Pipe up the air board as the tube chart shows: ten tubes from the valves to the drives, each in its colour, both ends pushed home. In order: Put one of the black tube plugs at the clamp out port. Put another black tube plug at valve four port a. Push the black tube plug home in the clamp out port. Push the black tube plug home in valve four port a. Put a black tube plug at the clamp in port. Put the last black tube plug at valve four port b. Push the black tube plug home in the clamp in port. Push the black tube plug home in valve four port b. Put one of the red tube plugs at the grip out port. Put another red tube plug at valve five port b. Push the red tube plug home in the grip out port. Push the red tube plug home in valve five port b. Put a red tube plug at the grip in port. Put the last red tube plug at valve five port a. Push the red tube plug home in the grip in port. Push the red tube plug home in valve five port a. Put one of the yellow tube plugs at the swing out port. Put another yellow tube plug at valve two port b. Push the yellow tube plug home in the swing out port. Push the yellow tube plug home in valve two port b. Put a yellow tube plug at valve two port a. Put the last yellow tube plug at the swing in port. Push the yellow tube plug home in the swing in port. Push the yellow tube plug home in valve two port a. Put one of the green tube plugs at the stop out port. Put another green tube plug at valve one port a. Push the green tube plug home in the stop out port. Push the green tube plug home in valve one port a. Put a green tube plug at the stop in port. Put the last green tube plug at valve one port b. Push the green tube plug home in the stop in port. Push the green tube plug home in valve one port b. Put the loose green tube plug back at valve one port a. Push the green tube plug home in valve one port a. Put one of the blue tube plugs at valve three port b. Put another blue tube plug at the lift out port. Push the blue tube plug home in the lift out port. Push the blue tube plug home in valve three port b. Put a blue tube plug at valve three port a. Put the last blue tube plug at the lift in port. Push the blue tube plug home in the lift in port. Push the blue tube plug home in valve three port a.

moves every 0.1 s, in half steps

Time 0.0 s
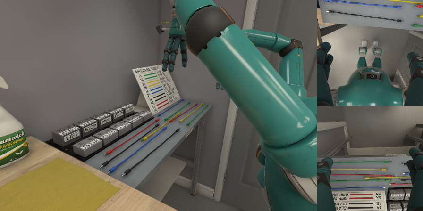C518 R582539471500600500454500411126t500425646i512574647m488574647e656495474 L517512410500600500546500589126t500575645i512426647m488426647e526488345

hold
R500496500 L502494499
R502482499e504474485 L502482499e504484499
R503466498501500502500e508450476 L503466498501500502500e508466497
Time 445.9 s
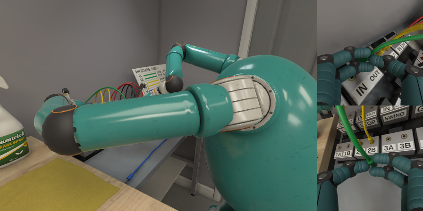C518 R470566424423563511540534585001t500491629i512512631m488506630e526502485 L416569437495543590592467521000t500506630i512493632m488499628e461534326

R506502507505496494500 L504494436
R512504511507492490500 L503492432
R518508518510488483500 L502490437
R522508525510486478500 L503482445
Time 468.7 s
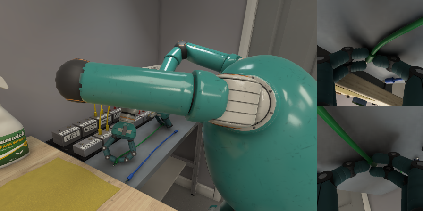C518 R512595465521586546439475575001t500491629i512512631m488506630e530501490 L466596383482586453596525509007t500513629i512490630m488487630e460515345

hold
Lt500495497i500504498m500505498
hold
hold
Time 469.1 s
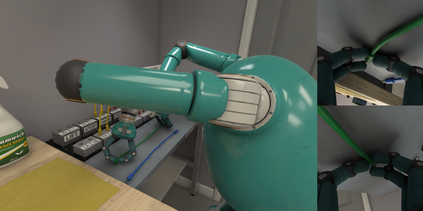C518 R512595465521586546439475575001t500491629i512512631m488506630e530501490 L466596383482586453596525509007t500513629i512490630m488487630e460515345

Lt500493497i500506498m500506498
hold
Lt500492496i500506497m500507497
hold
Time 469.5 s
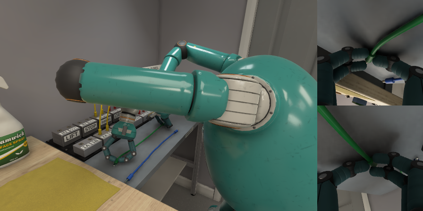C518 R512594465521586546439475575001t500491629i512512631m488506630e530501490 L466596383482586453596525509006t500512629i512490630m488488630e460515345

Lt500491495i500508497m500508496
hold
R498494499
R497488497 Lt500490493i500509495m500507497
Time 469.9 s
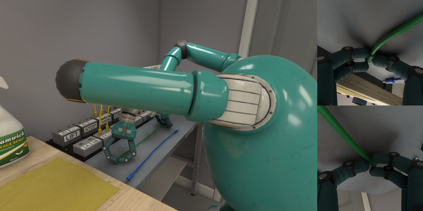C518 R511594464521586546439475575001t500491629i512512631m488506630e530501490 L466596383482586453596525509003t500511629i512490630m488493627e460515345

R496480495 Lt500489493i500510495m500505499
R496476495 Lt500489493i500512494m500504499
R497476497e505478494 L500502500
R497478497
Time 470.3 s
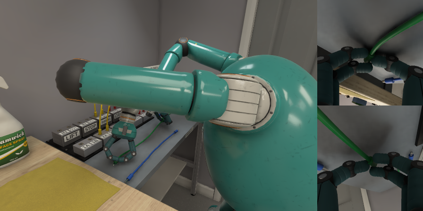C518 R511589464521586546439475575001t500491629i512512631m488506630e531497489 L467596383482586453596525509000t500510629i512489631m488497626e460515345

R499480496 L499500498t500488492i500514493m500503499
R499484498 L499496498t500489493m500502500
R500484500 L500492500t500488492i500515493m500502500
R500484500 L501486502t500491494i500513494m500499501
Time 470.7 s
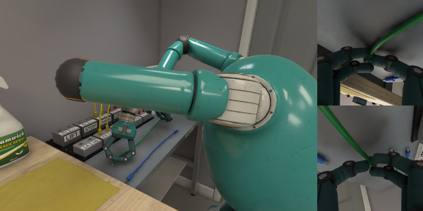C518 R511585463521587546439475575001t500491629i512512631m488506630e531495489 L467595383482586453596525509000t500510629i512489631m488499626e460514345

R499486498 L501478502500502500500t500494496i500511495m500497502
R499490498 L501472502500508500500
L502466501500518500500m500498501
L502464501500526500500t500492495i500512494m500501500
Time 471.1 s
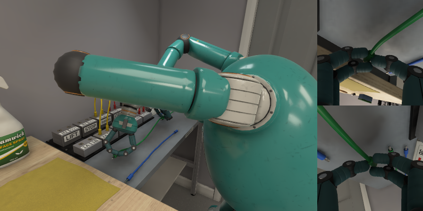C518 R511583463521587546439475575001t500491629i512512631m488506630e532493489 L467589383478586455597525500000t500510630i512489632m488497627e460511344

L502468501500524500500t500490493i500513493m500502499
L502478499500518500500i500514492m500503498
L500488500t500488492i500515492m500503499
Lt500492495i500513494m500499501
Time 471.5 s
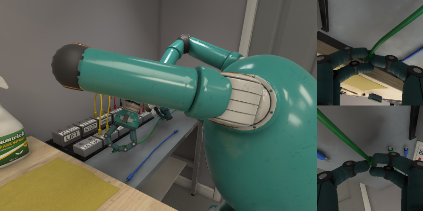C518 R511583463521587546439475575001t500491629i512512631m488506630e532493489 L467584384473587458596525490000t500510630i512489632m488499626e461507342

Lt500493496i500512495
Li500512494
hold
hold
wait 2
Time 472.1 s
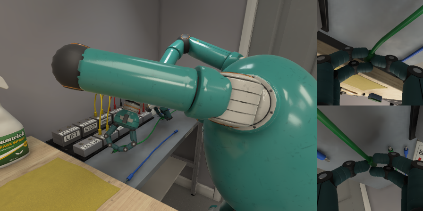C518 R511583463521587546439475575001t500491629i512512631m488506630e532493489 L467585384473586458596525490000t500510630i512489632m488498627e461507342

R497498497499502502500 L497488503506500498500
R492496494497504505500 L489474505513498496500
R488494489495508510500 L480452510525496493500
R485492484492512515500 L473434516537492491500t500491494i500513493m500501500
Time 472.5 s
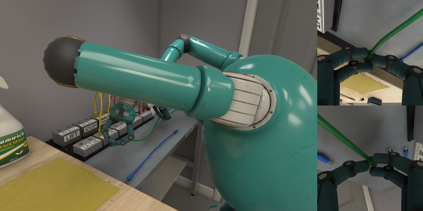C518 R509582461518589542444474579001t500491629i512512631m488506630e532493489 L464577386477592469597523495000t500510630i512489632m488498627e461504335

R480490481490514522500 L466416520547490489500t500489492i500515491m500502499e522462410
R477490478486516525500 L461406522550490487500t500488492e528464404
R476488476486518525500 L457400523554488486500t500488491i500516490m500503498e532474409
R474486474486518525500 L457400523556488486500t500491494i500513492m500500501e532484418
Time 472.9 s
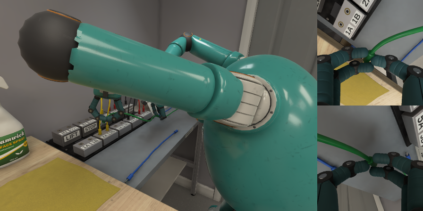C518 R503580456506594532459473587001t500491629i512512631m488506630e535491492 L455557391487599505599512511000t500510630i512489632m488499626e467497316

R474490474486518525500 L457404523554488486500t500492495i500513493m500499501e530492431
R474488476486518525500 L457406523555488488500t500493495i500512493m500498501
R474488476486518525500 L452416529554488486500t500492495i500513493m500499501
R476490474486518525500 L444432535556488486500t500490494i500514492m500501500
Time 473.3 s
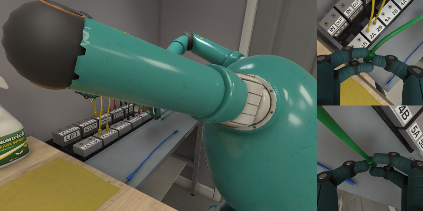C518 R497578450492597523476476594001t500491629i512512631m488506630e537490493 L446538398494590544598496521000t500510630i512489632m488498627e473496303

R476490474486518525500 L431450543557488488500t500488492i500516491m500502499
R476488474486518525500e506488500 L422468548555488488500t500488491i500516490
R476490476486518525500 L418484555554490486500t500486490i500518489m500503499
R476490476486518525500 L416498556552490487500t500485488i500519487m500504497e478544519
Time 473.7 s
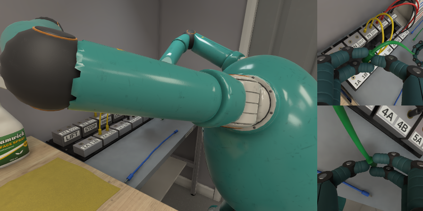C518 R492575445477596516494483598001t500491629i512512631m488506630e538488494 L429531409497566575594477524000t500509630i512490632m488500626e471503303

R476490476486516525500t500512491i500480484 L427512548547490490500t500484488i500519487e480544518
R476490476486516525500t500513490i500479483m500503504 L440526538538490493500m500504497e482548518
R478490473486518525500t500515489i500478482m500502503 L461544524524492495500
R477490471486518525500t500515488i500477481m500501503 L479558512513496496500
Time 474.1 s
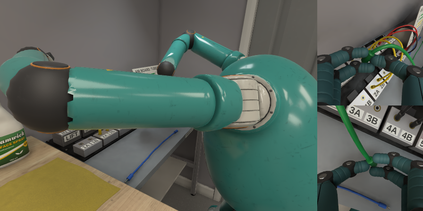C518 R486573440463592511508491599001t500491629i512512631m488506630e538488493 L418536417495548588592468523000t500509630i512490632m488500626e467512307

R476492474486518525500 L492572507
R476490474486518525500t500513491i500479483m500505504 L499576502
R476490474486518525500t500511492i500481485 L502578501502500499500t500488491i500517489m500501499
R476490474486516525500 L500576500t500490492i500516490m500501500
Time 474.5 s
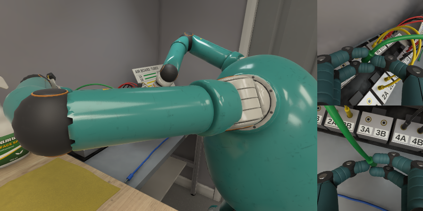C518 R480570433447584508524505597001t500491629i512512631m488506630e535491492 L417554417495545589591466522000t500509630i512490632m488500626e466521307

R475490472487516527500e481514485 L499572504
R475490472487518527500e477514480 L500564513m500501500
R476490474486518525500e477518480 L501554525
R476488474486518525500e477520480 L499536538
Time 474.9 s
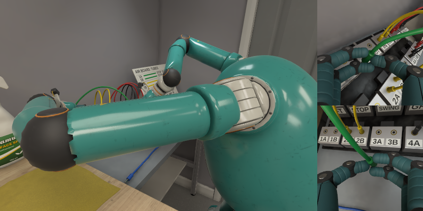C518 R474568428433573509534520592001t500491629i512512631m488506630e531494488 L417567421495545589591466522000t500509630i512490632m488500626e465530310

R479492477488516522500e479518477 L499524552
R482494480490512517500e482518480 L498512563
R486494487493508512500 L497506568
R491498492496506509500 L496510566
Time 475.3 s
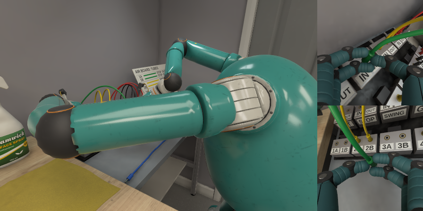C518 R471566424425566511539530587001t500491629i512512631m488506630e527498484 L416570435495545589591466522000t500509630i512490632m488500626e462532321

L496506559
R499500498 L498504551
R500500500500500500500 L500502535
L498502523
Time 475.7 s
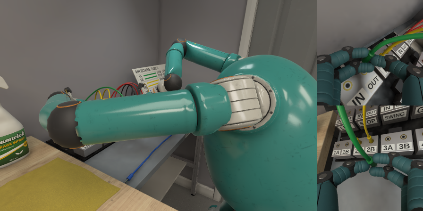C518 R470566424425565511539531587001t500491629i512512631m488506630e527498484 L416570444495545589591466522000t500509630i512490632m488500626e461534331

hold
hold
hold
L500500500
L502500499
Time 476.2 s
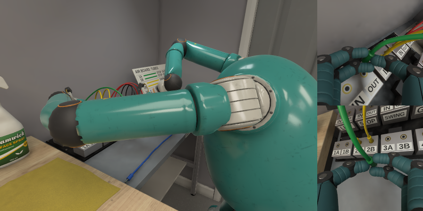C518 R470566424425565511539531587001t500491629i512512631m488506630e527498484 L415571445495545589591466522000t500509630i512490632m488500626e460534332

L508504498499500502500
L513510496e499490490
L518514497499500502500
L517518495
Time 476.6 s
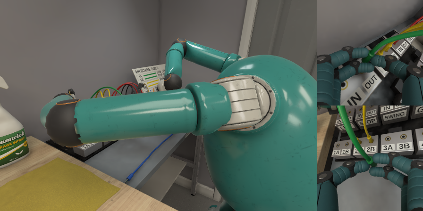C518 R470566424425565511539531587001t500491629i512512631m488506630e527499484 L418573444494546589592468522000t500509630i512490632m488500626e460533330

L512518497t500490493i500517489
L506518498
L502514501
L500512500
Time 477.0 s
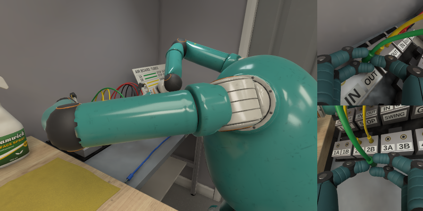C518 R470566424425565511539531587001t500491629i512512631m488506630e527498484 L420576444494546589592468522000t500509630i512490632m488500626e461534329

L498510501
L498510499
L497508497
L496508495
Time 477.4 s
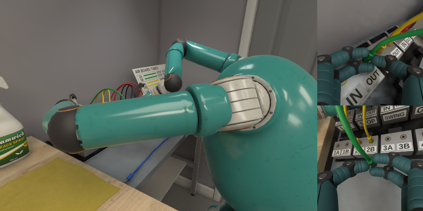C518 R470566424425565511539531587001t500491629i512512631m488506630e527498484 L419578444494546589592468522000t500509630i512490632m488500626e461536330

L496510495t500488492i500518488m500502499
L496512493t500486491i500519487m500503498
L494512493t500485489i500520485m500504497
hold
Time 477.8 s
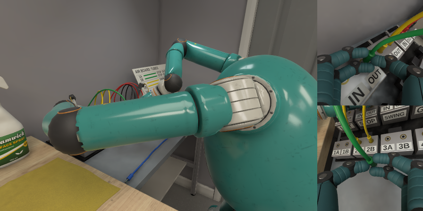C518 R470566424425565511539531587001t500491629i512512631m488506630e527498484 L419578443494545589592468522000t500509630i512490632m488500626e461537330

L496512495
hold
hold
Lt500483487i500519489m500504497
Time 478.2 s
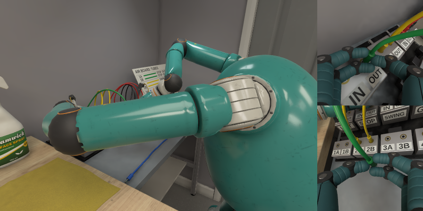C518 R470566424425565511539531587001t500491629i512512631m488506630e527499484 L419578443494545589592468522000t500509630i512490632m488501626e461537330

L497508497m500504498
L497506497t500489491i500513492m500499500
L499504498t500499497i500503496m500490503
L499504498499500502500t500507499i500495498m500485504
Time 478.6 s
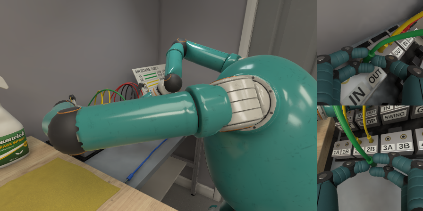C518 R470566424425565511539531587001t500491629i512512631m488506630e527499484 L419578443494546589592468522000t500510629i512489631m488499626e461537330

L498502499495502506500t500508500i500494499m500483505
L495500497486510517500t500509501i500495499m500482506
L495498497477520529500t500504501m500485505
L496494501472528539500t500501500i500499500m500488504
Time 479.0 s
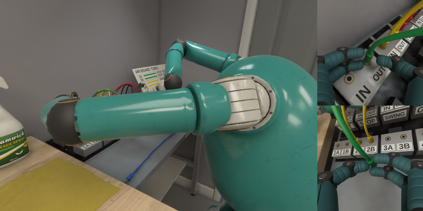C518 R470566424425565511539531587001t500491629i512512631m488506630e527498484 L418578443495555583598486515019t500518630i512483630m488481631e460532331

L499490504471534544500t500499500m500498501
L500492506474536545500i500501500m500504499
L502496506479538544500
L502500506483532536500m500504499
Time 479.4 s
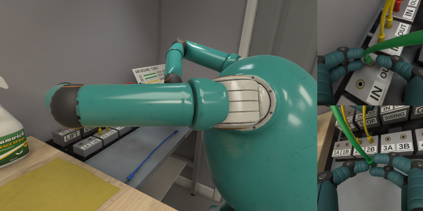C518 R470566424425565511539531587001t500491629i512512631m488506630e527498484 L418577443496567574598515491017t500517630i512484630m488482631e459526337

L501500504489524526500t500496500i500504500m500504499
L503500503496512514500i500505500m500505500
L502500501499504504500t500496500m500505500
L500500500t500497500i500505500m500505500
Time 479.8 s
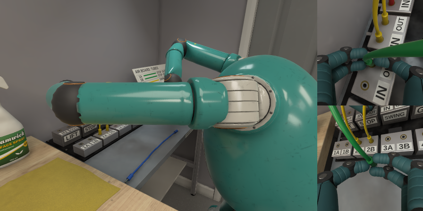C518 R470566424425565511539531587001t500491629i512512631m488506630e527498484 L418577444496570571594527479008t500513630i512488630m488487631e459525339

Lt500497500i500505500m500505500
Lt500499500i500505500m500500499
Lt500502499i500505500m500500499
Lt500497498i500502499m500504498
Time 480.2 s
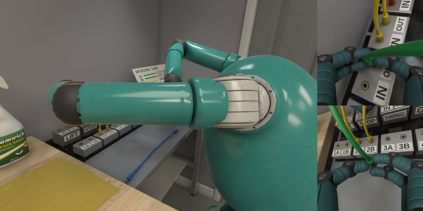C518 R470566424425565511539531587001t500491629i512512631m488506630e527498484 L418577444496570571594527479005t500513629i512494631m488488631e459525339

Lt500490493i500506495m500511495
Lt500483489i500510492m500515492
Lt500482487i500512492m500517490
Lt500485490i500507496m500515492
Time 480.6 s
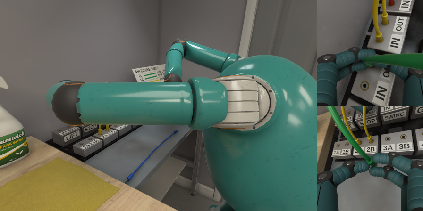C518 R470566424425565511539531587001t500491629i512512631m488506630e527498484 L418577444496570571594527479000t500510629i512500626m488488631e459526339

Lt500489493i500502500m500513494
Lt500492495i500499501m500511495
Li500500501
Lt500491495m500511495
hold
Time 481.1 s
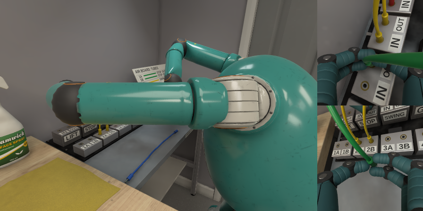C518 R470566424425565511539531587001t500491629i512512631m488506630e527498484 L418577444496570571594527479000t500510629i512499627m488488631e459526339

L500506500
L500512500
L499518498t500490494i500502499m500512495
L499520498t500489493i500504498m500514494
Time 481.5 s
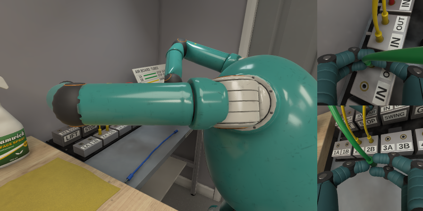C518 R470566424425565511539531587001t500491629i512512631m488506630e527498484 L418578444496570572594527480000t500509629i512499628m488488631e459526339

L499526498t500487491i500505497m500515493
L499530498t500485489i500506496m500517491
L499532498t500484488i500507495m500519490
L499530496t500483487i500508494m500520489
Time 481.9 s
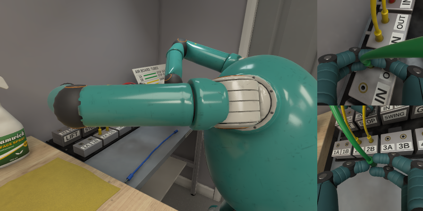C518 R471566424425565511539531587001t500491629i512512631m488506630e527498484 L419580444495569572594527480000t500509629i512500627m488488631e459527339

L499530496
hold
Lm500520490
hold
Lm500518491
Lt500489491i500502497m500514493
L499520496t500500498i500492502m500504498
L499516496t500507501i500485503m500497500
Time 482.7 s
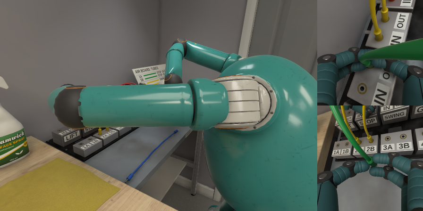C518 R471566424425565511539531587001t500491629i512512631m488506630e527499484 L419581445495570572594527480000t500509628i512498627m488487630e459528340

L498510494t500509502i500483504m500496501
L499502496t500509502i500483505m500496501
L497494497i500486503e500488500
L499488498i500494501m500499500
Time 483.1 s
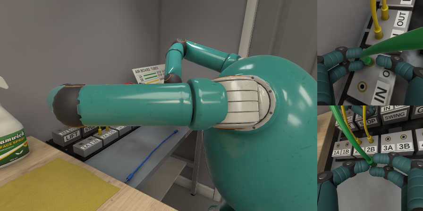C518 R470566424425565511539531587001t500491629i512512631m488506630e527498484 L418580444496570571594527479019t500518630i512480631m488483631e459527340

L501482496i500501500
L502482487t500499500i500504500m500501500
L502476477
R499502498 L502472464
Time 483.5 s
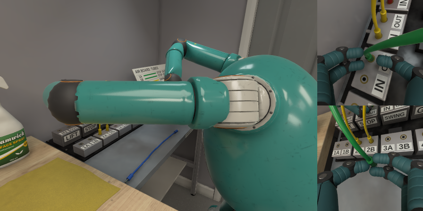C518 R470566424425565511539531587001t500491629i512512631m488506630e527498484 L419575440496570571594527479018t500518630i512482632m488484631e459524336

R497502497 L502470449t500499500i500502499
R487500491 L503474432
R476500482 L504478422
R458500471 L504472420
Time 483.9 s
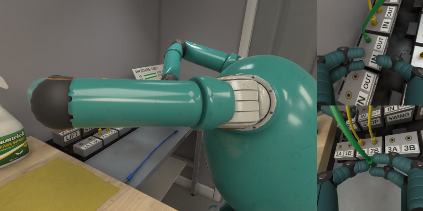C518 R466566421425565511539531587001t500491629i512512631m488506630e525499482 L420569425495570571594527480016t500517630i512484631m488484631e461520323

R443500460 L504462426
R432500451e473506443 L505446432
R426500446502500499500 L508434435
R422500446502498499500t500512491i500480484 L511420436
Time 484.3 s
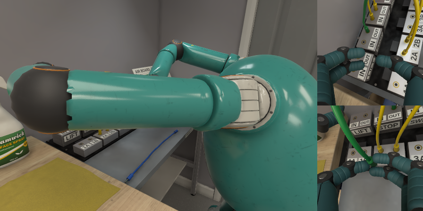C518 R451566410425565512540530587001t500491629i512512631m488506630e520501470 L421557411495570571594527480016t500517630i512484631m488484631e466514309

R422502446t500513490i500479483m500503503 L515420431
R426502453t500515489i500478482m500502503 L520426419e538460439
R430504460t500515488i500477481m500501502 L523440408e549462432
R438508472 L527456399
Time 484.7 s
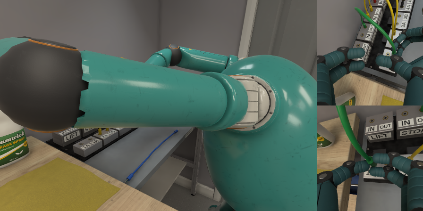C518 R435567401425566511539530587001t500491629i512512631m488506630e515506456 L426542392495570571594527480016t500517630i512484631m488484631e475506296

R447512484 L528466396
R460518499 L528480404
R471516508502498501500t500514489i500478482m500503503 L524484418
R480512510t500513491i500479483m500504504 L516490441
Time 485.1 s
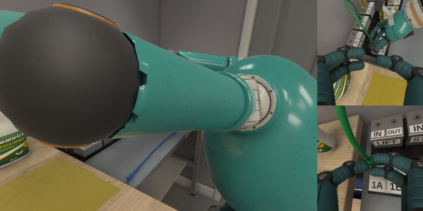C518 R428570400425565511539529587001t500491629i512512631m488506630e514511451 L431537374495570571594527480016t500517630i512484631m488484631e488501282

R487510506500500500500t500511492i500481485m500505504 L510494462
L505498482
hold
hold
hold
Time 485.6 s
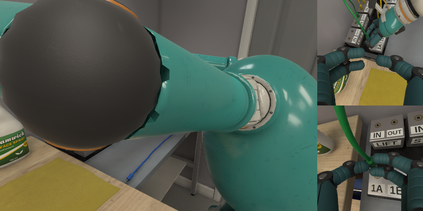C518 R426571401425565511539529587001t500491629i512512631m488506630e514512450 L432536369496570571594527479016t500517630i512484631m488484631e492500280

R501508498
R505516494
R509526489498500499500
R511530486
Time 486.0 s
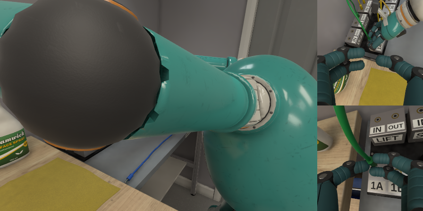C518 R427574400425566511539530587001t500491629i512512631m488506630e514514450 L432536369496570571594526479016t500517630i512484631m488484631e492500280

R509532489498500499500
R504526493
R501520496
R500516500
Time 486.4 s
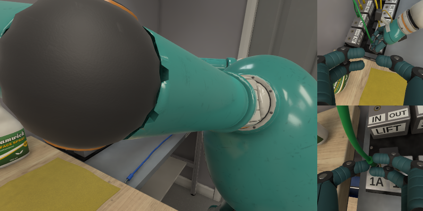C518 R428580398426566510539530587001t500491629i512512631m488506630e513517448 L432536369496570571594526479016t500517630i512484631m488484631e492500280

R501514502
R500512500
R500514500t500512491i500480484
R498516501t500513490i500479483m500504503
